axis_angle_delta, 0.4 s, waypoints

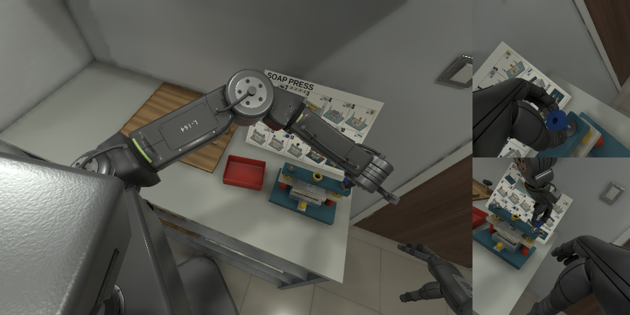R 542 -189 250, -10 26 -96, 72 68 12, 81, tips 13 -10 103, 18 89 104, 3 90 105, -11 90 102, -24 88 86. L 643 35 191, 0 0 -100, -90 -43 0, 26, tips 13 -20 104, 20 -59 106, 6 -59 105, -8 -36 47, -18 -35 43. Base. Camera 187 -57 753, 29 47 -83, 88 -47 4

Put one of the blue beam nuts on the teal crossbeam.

right position: 0.0 0.0 0.0; thumb: 0.0 0.0 0.0
left position: 0.0 -0.1 -0.4; gripper: 1.1; thumb: 0.1 -1.3 -0.3; index: -0.2 0.7 -0.2; middle: -0.1 0.7 -0.2; ring: 0.0 0.0 0.0; little: 0.0 0.1 0.1
base: 0.0 0.0 0.0
